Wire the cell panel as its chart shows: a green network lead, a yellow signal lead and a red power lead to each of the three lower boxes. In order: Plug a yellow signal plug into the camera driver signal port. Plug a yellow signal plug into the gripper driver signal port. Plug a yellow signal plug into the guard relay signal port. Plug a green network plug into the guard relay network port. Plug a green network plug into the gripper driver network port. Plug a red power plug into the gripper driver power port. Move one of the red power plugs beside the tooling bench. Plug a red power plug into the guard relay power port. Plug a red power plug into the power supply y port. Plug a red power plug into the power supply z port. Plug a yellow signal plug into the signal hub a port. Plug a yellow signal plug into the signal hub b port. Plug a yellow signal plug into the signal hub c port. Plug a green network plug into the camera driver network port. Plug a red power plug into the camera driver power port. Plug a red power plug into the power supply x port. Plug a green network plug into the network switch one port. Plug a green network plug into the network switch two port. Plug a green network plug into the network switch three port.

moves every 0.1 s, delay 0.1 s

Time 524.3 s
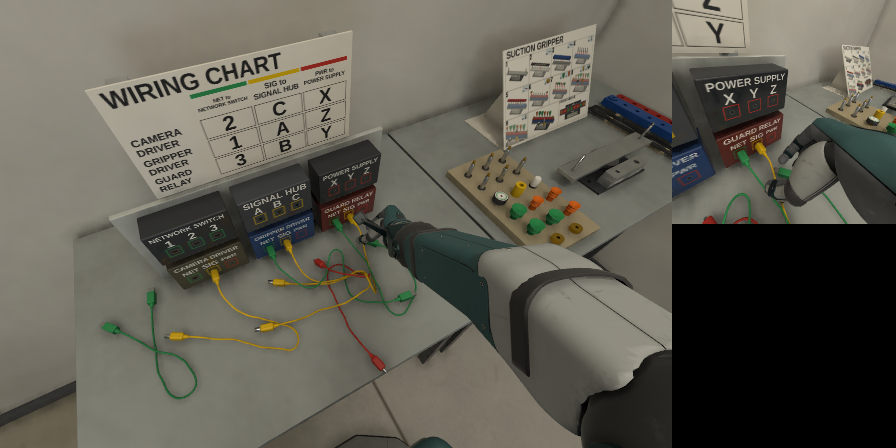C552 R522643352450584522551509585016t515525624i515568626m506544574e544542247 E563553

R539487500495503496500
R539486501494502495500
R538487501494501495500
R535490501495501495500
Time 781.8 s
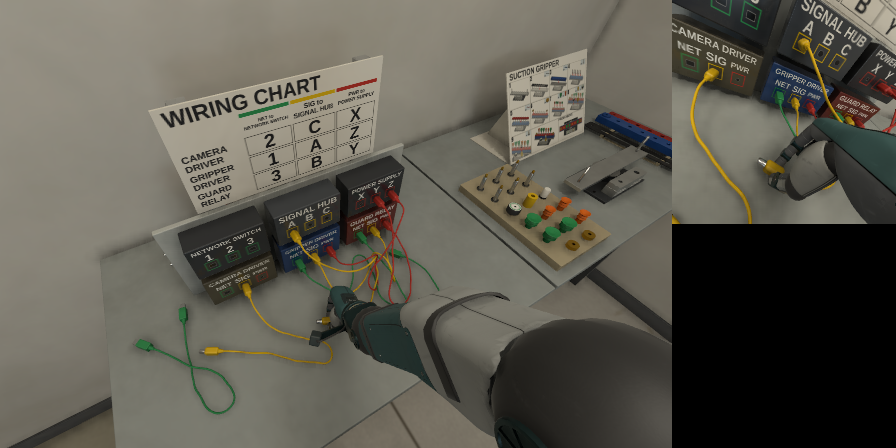C548 R500671327474597499495500600003t515534624i518559625m507545563e536546256 E553549

R502502500500509508500t503514496i502487496
R502502500500510509500t502513496
R502502500501511510500t502512496i502488496
R502502500501510510500
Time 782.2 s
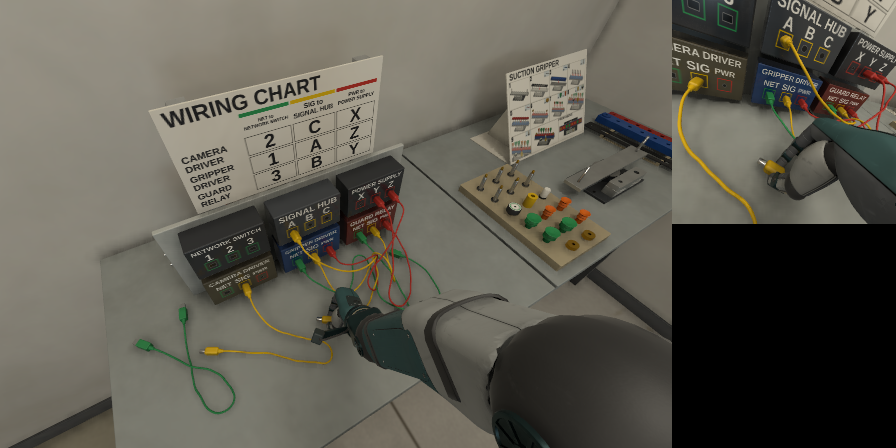C548 R501671327464593503507500600004t516534624i516559626m507545563e537547257 E553549

R502502500502510511500
R502502499502510511500i501489496
R501502499502510511500
R501502499503509511500t501511496
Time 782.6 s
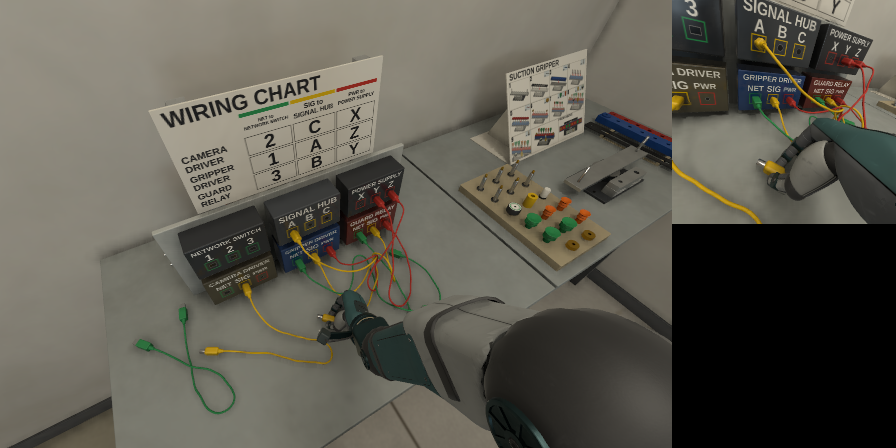C548 R501671327451586511522500598004t516533624i516559625m507545563e536548259 E553549

R502503500504509511500
R502503500504508511500t502511497
R502503500504507511500i502490497
R502502500503506510500
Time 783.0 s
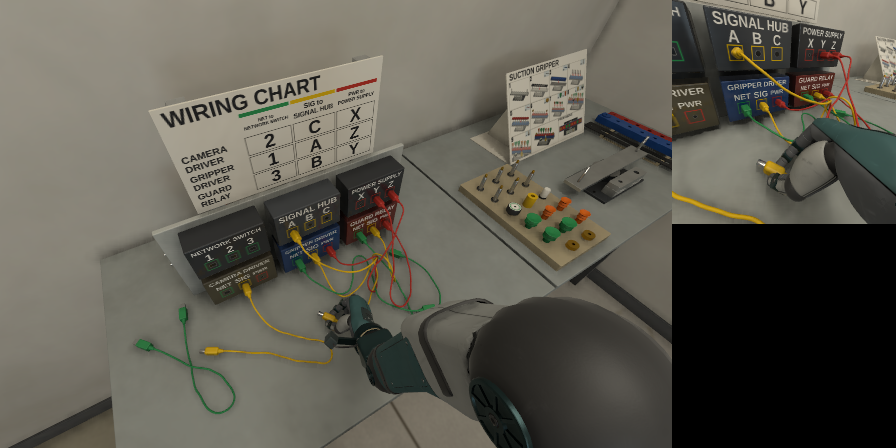C548 R501672328440577522534500594004t516533624i516559625m507545563e536550262 E553549

R501502500503504507500
R500502500502503505500
hold
hold
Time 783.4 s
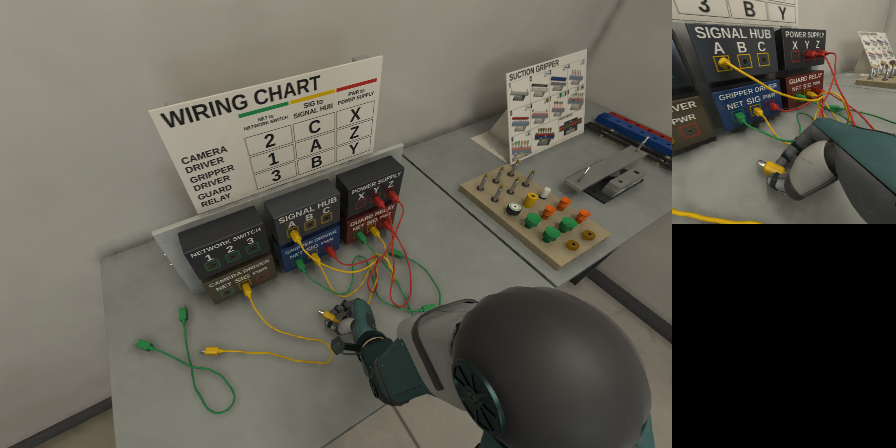C548 R501672328433569529540500592004t517533624i516559625m507545563e535552265 E553549

hold
Rt500509497i501492497
Rt499508498i500493498
Rt499507498i500494498
R500502500500500500500t499506499i500495499
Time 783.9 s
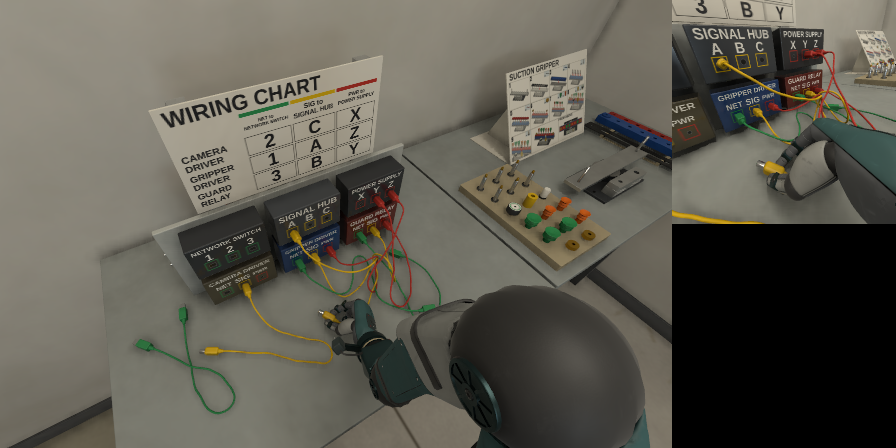C548 R501672328433568529540500591004t517533624i516559625m507545563e535553265 E553549

Rm500500501
Rt500505499i501495499
Rm500499502
Rt501505499
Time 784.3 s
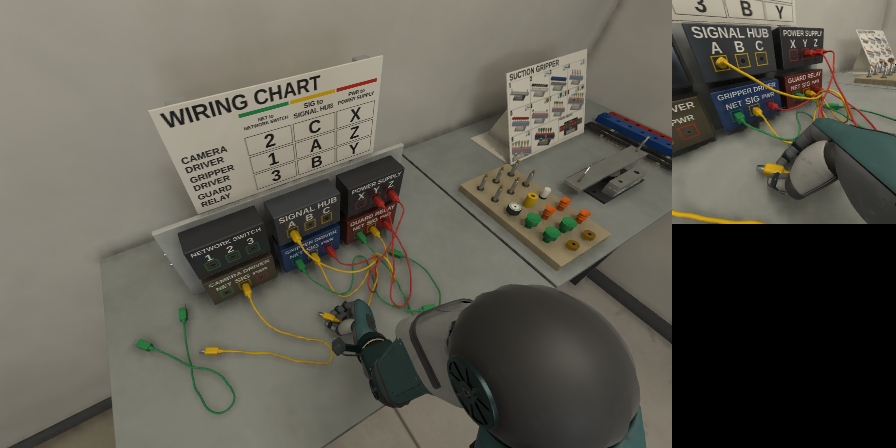C548 R501672328433568529540501591003t516534624i516559626m507545564e534553265 E553549

Rt500505499m500499502
hold
hold
hold
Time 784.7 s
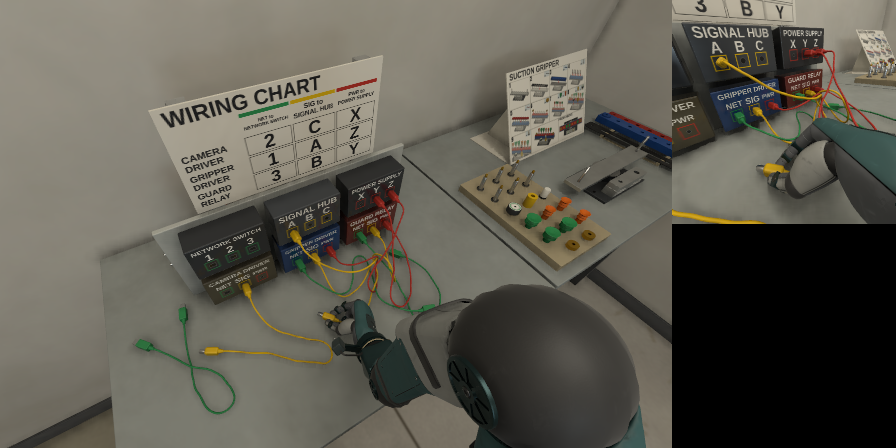C548 R501672328433568529540500591002t516535624i516558625m507544566e534553266 E553549

Rt501513496i502487496m500500501
R500499500t503525489i505475488
Rt504536481i507465480m500501499
Rm500501498
Rt505536481i508465479m500501498
